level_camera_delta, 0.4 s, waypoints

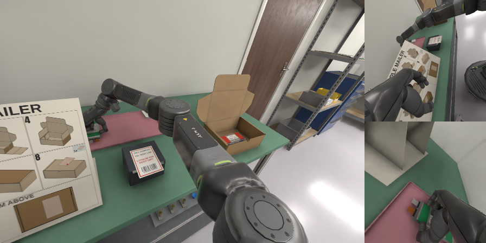R -319 453 498, 0 100 0, -85 0 -52, 27, tips 16 18 107, 16 76 107, 6 44 69, -10 41 62, -21 40 55. L -339 197 28, -5 98 -17, -29 -17 -94, 41, tips 15 -19 124, 24 -75 125, 7 -75 125, -10 -40 66, -21 -39 59. Base. Head -58 28. Camera 461, 8 55 83, 99 -14 0

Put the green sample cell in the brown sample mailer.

R503493497500500500485t500505499i501494499m500500500r500500500l501499500 L500500500500500500499t500500500i500500500m500500500r500500500l500500500 B500500500
